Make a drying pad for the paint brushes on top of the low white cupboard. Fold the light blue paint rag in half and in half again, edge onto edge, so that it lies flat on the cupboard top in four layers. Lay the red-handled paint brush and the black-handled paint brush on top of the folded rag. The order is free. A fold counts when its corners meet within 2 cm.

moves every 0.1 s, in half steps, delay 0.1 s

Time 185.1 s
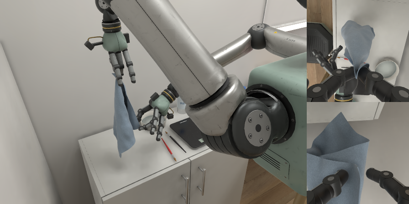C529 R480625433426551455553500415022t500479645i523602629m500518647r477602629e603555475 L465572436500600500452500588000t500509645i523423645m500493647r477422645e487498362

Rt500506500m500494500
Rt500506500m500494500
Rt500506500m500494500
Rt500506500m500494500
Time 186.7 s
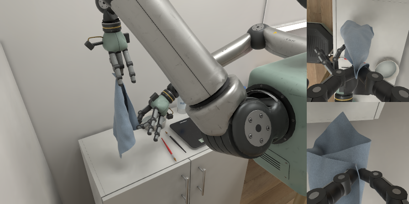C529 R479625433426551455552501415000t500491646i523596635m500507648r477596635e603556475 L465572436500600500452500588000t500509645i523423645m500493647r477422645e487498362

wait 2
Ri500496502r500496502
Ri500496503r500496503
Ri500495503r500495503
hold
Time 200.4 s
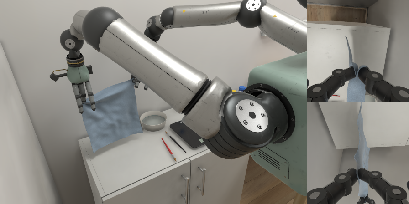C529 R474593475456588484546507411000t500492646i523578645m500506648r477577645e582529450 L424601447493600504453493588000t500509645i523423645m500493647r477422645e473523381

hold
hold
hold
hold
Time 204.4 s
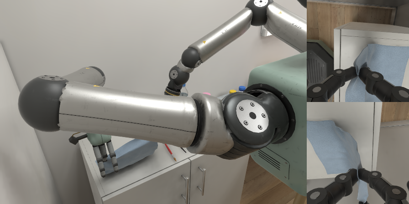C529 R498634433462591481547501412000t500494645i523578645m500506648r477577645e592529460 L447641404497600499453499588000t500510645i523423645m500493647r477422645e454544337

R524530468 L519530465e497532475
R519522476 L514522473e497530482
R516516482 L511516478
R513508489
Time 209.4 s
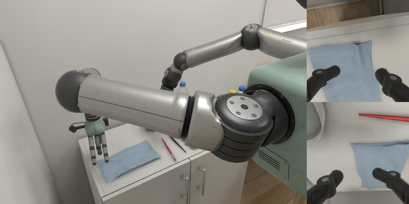C529 R494645471460590484546505412039t500470645i523603629m500528646r477602629e594554470 L436651433499600500477500597048t500534645i523398629m500468647r477397629e455553366

R567446505505500496500 L522486506502534501500
R568448504506500494500 L521488503500534500500
R570448505506500494500 L523488505500534500500
R570454507504502493500e550454507 L522488506500534500500
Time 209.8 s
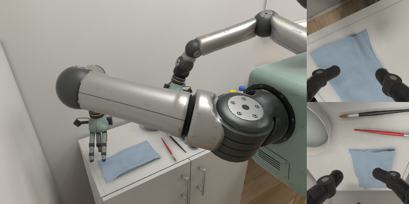C529 R509634472463592489546508412039t500470645i523603629m500528646r477602629e607543474 L440649435499600500503500600048t500534645i523398629m500468647r477397629e456551366

R571458510504502493500 L522488506500536500500
R574460512506500494500 L522488506500536500500
R576466513506500494500 L523488505500534500500
R578470514507500492500 L523488505500534500500
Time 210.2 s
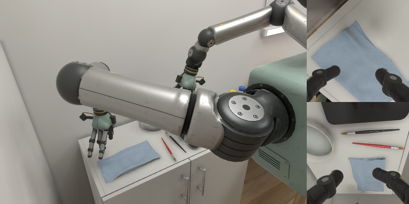C529 R524625475467594493546510412039t500470645i523603629m500528646r477602629e619534476 L444647436499600500530500595048t500534645i523398629m500468647r477397629e456549367

R577474516505500491500 L522486506500534500500
R577476519505500491500 L522486506500534500500e508486514
R579478520507502492500e552474494 L522488506500534500500e508484514
R580480518507502492500e554476493 L520488505500534500500
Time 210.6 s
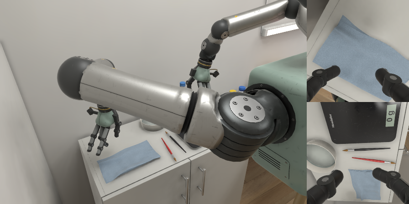C529 R541620479472596498546511412039t500470645i523603629m500528646r477602629e632528476 L449644438500600500554500584048t500534645i523398629m500468647r477397629e457546368

R580480518504500493500e554482493 L521488503500536500500
R579480517504500493500 L523488505500536500500
R577480519507500492500 L522488506500534500500
R570482516507500492500 L519490504500530500500
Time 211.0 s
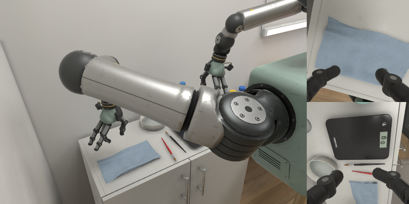C529 R558616483476597502546513412039t500471645i523603629m500528646r477602629e646524474 L453642439500600500574500567048t500534645i523398629m500468647r477397629e458543369

R562486514504502493500 L517490503500526500500
R548488510503502495500 L512492503500520500500
R535490507502500497500 L508494502500516500500
R519494504 L506496501
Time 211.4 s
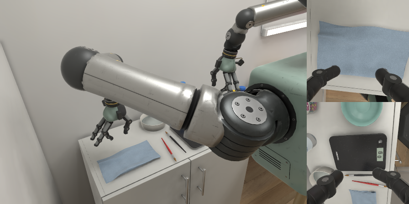C529 R570613487480598506546514412039t500471645i523603629m500528646r477602629e656522472 L456641440500600500585500553048t500534645i523398629m500468647r477397629e459542370

R507498500
hold
hold
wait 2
R499498497
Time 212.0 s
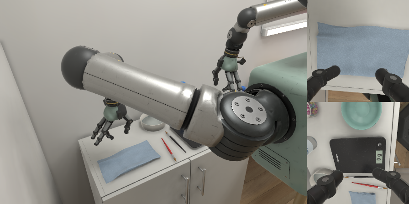C529 R571613487481598506546514412039t500471645i523603629m500528646r477602629e657522472 L456640440500600500586500551048t500534645i523398629m500468647r477397629e460541371

hold
hold
hold
L508514495500502500500
L511532493
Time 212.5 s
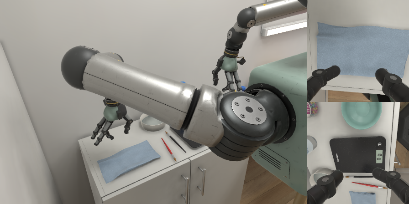C529 R571613487481598506546514412039t500470645i523603629m500528646r477602629e657522472 L456640440500600500586500551048t500534645i523398629m500468647r477397629e460541371

L515550490499504502500e492536505
L520560491501506503500e491544507
L520564491502506501500
L518564490500504500500
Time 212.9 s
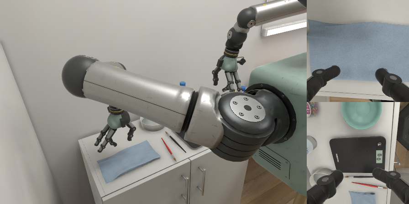C529 R571613487481598506546514412039t500471645i523603629m500528646r477602629e657522472 L459650439499600500588501548048t500534645i523398629m500468647r477397629e458548371

L515560490
L509556496500502500500
L504546498
L501536498
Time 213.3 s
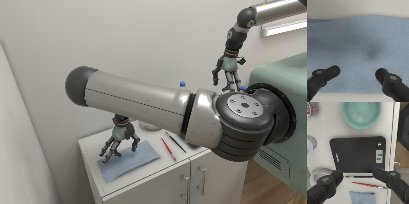C529 R571613487481598506546514412039t500471645i523603629m500528646r477602629e657522472 L462664437500600499589501546048t500534645i523398629m500468647r477397629e458555374

L501526498502500501500
L502520497
L503514499
L503510499
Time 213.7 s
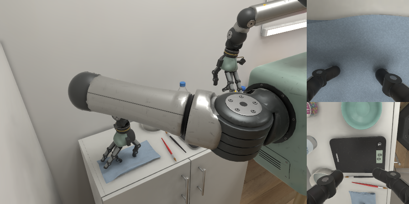C529 R571613487481598506546514412039t500471645i523603629m500528646r477602629e657522472 L462671437499600500589501546048t500534645i523398629m500468647r477397629e458558375

hold
L501506498
Lm500501500
hold
Lt500499501
Lt500496501m500504501
hold
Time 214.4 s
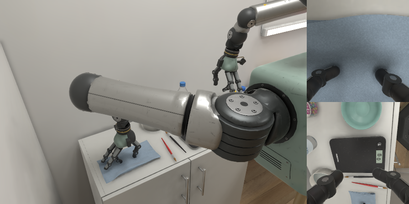C529 R571613487481598506546514412039t500471645i523603629m500528646r477602629e657522472 L462672437499600500589501546048t500533645i523398629m500468646r477397629e458559375

Lt500495500m500504500
Lt500495500m500505500
Lt500494500m500505500
hold
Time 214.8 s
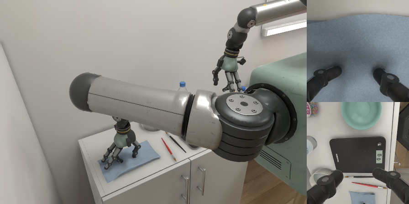C529 R571613487481598506546514412039t500471645i523603629m500528646r477602629e657522472 L462672438499600500589500545042t500530645i523398629m500471646r477397629e458559375

Lt500495500m500504500
Lt500495500m500504500
Lt500495500m500504500
Lt500495500m500504500
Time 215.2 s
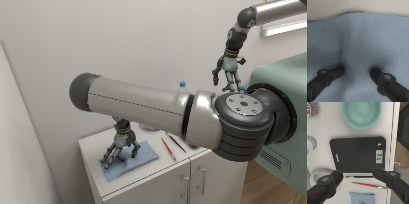C529 R571613487481598506546514412039t500471645i523603629m500528646r477602629e657522472 L462672438500600500589500545033t500525645i523398629m500475646r477397629e458559375

Lt500495500m500504500
Lt500495500m500504500
Lt500495500m500504500
Lt500495500m500504500
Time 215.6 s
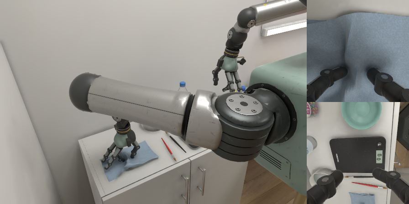C529 R571613487481598506546514412039t500471645i523603629m500528646r477602629e657522472 L462672438500600501589500545024t500521645i523398629m500479646r477397629e458559375

Lt500496500
Lt500496500m500504500
Lt500496501m500503501
Lm500503501
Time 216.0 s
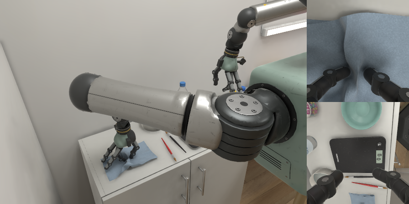C529 R571613487481598506546514412039t500471645i523603629m500528646r477602629e657522472 L462672438500600501589500545016t500516644i523398629m500483646r477397629e458559375

Lt500496500m500504500
Lt500495500m500505500
Lt500494500m500505500
Lt500500499m500505500
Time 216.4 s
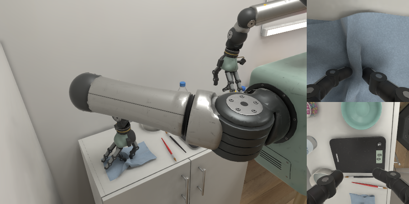C529 R571613487481598506546514412039t500471645i523603629m500528646r477602629e657522472 L462672438500600501589500545010t500514645i523398629m500486647r477397629e458559375

Lt500501500m500506500
Lm500506499
Lt500496499m500504498
Lt500492497i500502502m500509496r500502502
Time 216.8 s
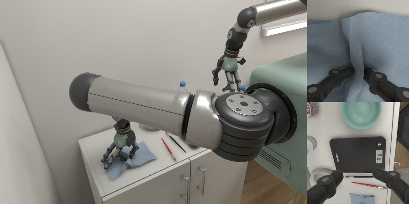C529 R571613487481598506546514412039t500470645i523603629m500528646r477602629e657522472 L462672438499600500589500546008t500514645i523398629m500488647r477397629e458559375

Lt500488496i500505504m500513494r500506505
Lt500489496i500506505m500514494r500508506
Li500506505r500507506
Li500506505r500506505
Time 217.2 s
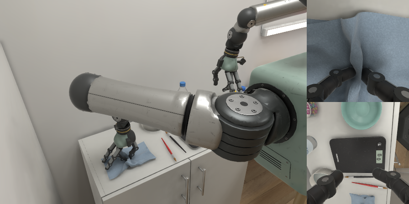C529 R571613487481598506546514412039t500471645i523603629m500528646r477602629e657522472 L462672438499600500589500546003t500510644i523402632m500490646r477403634e458559375

Li500507505r500507505
Li500507504
Li500507504
Li500507504r500504502
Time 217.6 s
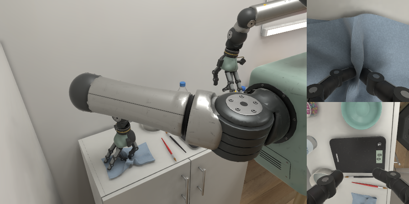C529 R571613487481598506546514412039t500470645i523603629m500528646r477602629e657522472 L462672438499600500589501546001t500509644i523409638m500491646r477411640e458559375

Li500506504r500504502
Li500506503r500505502
Li500507503r500505502
Li500506503r500505502
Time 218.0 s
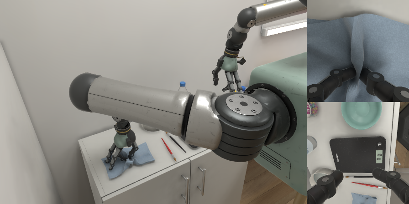C529 R571613487481598506546514412039t500471645i523603629m500528646r477602629e657522472 L462672438499600500589501546001t500509644i523417642m500491646r477416642e458559375

Lr500505502
hold
hold
hold
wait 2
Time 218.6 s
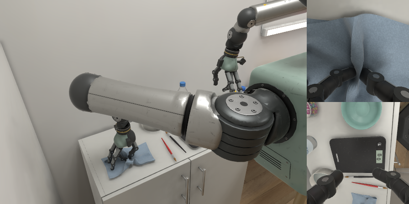C529 R571613487481598506546514412039t500471645i523603629m500528646r477602629e657522472 L462672438499600500589501546001t500509644i523423645m500491646r477422645e458559375

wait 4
L500500496
L500492496
L501482498
L503474499
L504476498
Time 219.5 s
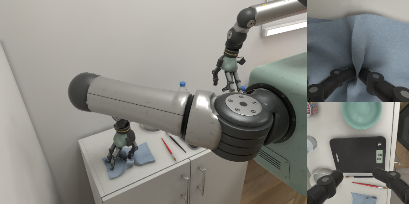C529 R571613487481598506546514412039t500471645i523603629m500528646r477602629e657522472 L462670437499600500589501546000t500509644i523423645m500491646r477422645e458558375

L501480498
L501488498
hold
hold
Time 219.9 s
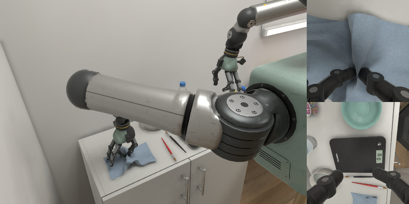C529 R571613487481598506546514412039t500471645i523603629m500528646r477602629e657522472 L462666437499600500589501546000t500509644i523423645m500491646r477422645e458556374

hold
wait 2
L501488498
L501474498
L501460498500498500500
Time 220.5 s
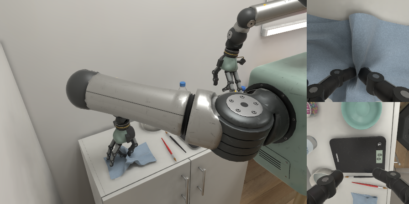C529 R571613487481598506546514412039t500470645i523603629m500528646r477602629e657522472 L462666437499600500589501546000t500509644i523423645m500491646r477422645e458556373

L500450496
L499442495500498500500
L494436494501498498500e501468487
L489434491e502466485
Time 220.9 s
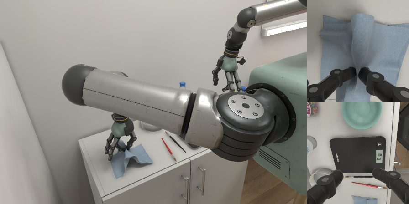C529 R571613487481598506546514412039t500471645i523603629m500528646r477602629e657522472 L462656437499600500588501547000t500509644i523423645m500491646r477422645e457551370

L486438489
L480440486
L476442486
L471446482
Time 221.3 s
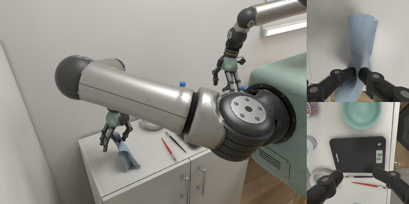C529 R571613487481598506546514412039t500470645i523603629m500528646r477602629e657522472 L458642435500600501588500547000t500509644i523423645m500491646r477422645e457544365

L464452478
L455470473
L450484470
L452496471
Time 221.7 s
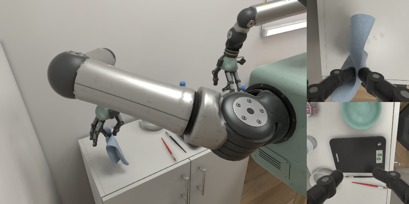C529 R571613487481598506546514412039t500470645i523603629m500528646r477602629e657522472 L450633431500600501588499547000t500509644i523423645m500491646r477422645e456541359

L457502474
L467502480499500502500
L479500485
L489500491
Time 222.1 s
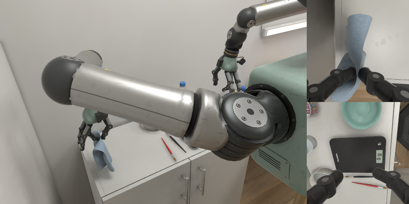C529 R571613487481598506546514412039t500471645i523603629m500528646r477602629e657522472 L441633425500600500588500547000t500509644i523423645m500491646r477422645e455542356

hold
hold
hold
hold
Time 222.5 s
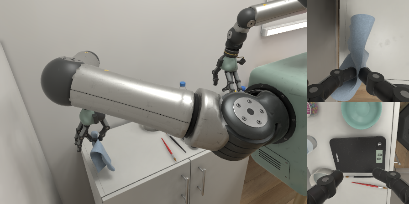C529 R571613487481598506546514412039t500471645i523603629m500528646r477602629e657522472 L439633425500600500588500547000t500509644i523423645m500491646r477422645e455542355

hold
hold
hold
hold
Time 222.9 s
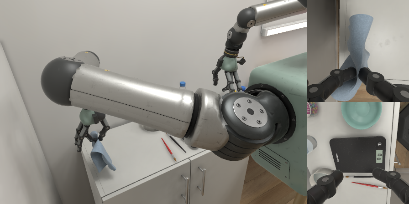C529 R571613487481598506546514412039t500470645i523603629m500528646r477602629e657522472 L439633425500600500588500547000t500509644i523423645m500491646r477422645e455542355

hold
hold
hold
hold
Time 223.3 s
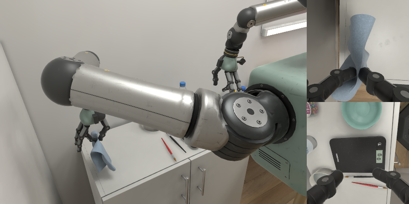C529 R571613487481598506546514412039t500470645i523603629m500528646r477602629e657522472 L439633425500600500588500547000t500509644i523423645m500491646r477422645e455542355

hold
hold
hold
hold
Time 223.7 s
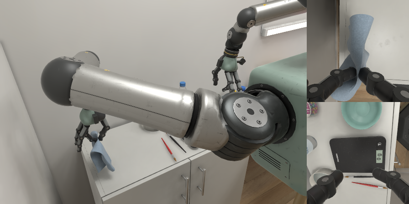C529 R571613487481598506546514412039t500471645i523603629m500528646r477602629e657522472 L439633425500600500588500547000t500509644i523423645m500491646r477422645e455542355

hold
hold
L509512501498500508500
L516528505492500516500
L526538511488500521500e512498554
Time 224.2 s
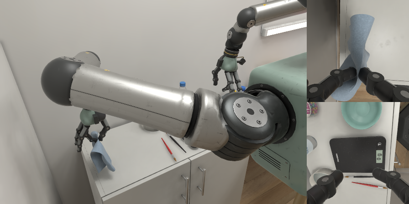C529 R571613487481598506546514412039t500471645i523603629m500528646r477602629e657522472 L439634425498600499588502547000t500509644i523423645m500491646r477422645e455543356

L534542518487498522500e517498569
L545538522490500520500
L550530525492500516500
L551518524
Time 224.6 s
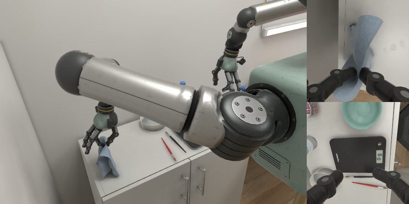C529 R571613487481598506546514412039t500471645i523603629m500528646r477602629e657522472 L445643428483598491586520546000t500509644i523423645m500491646r477422645e458543368

L551510524
L544506520
L535504516
L520502510
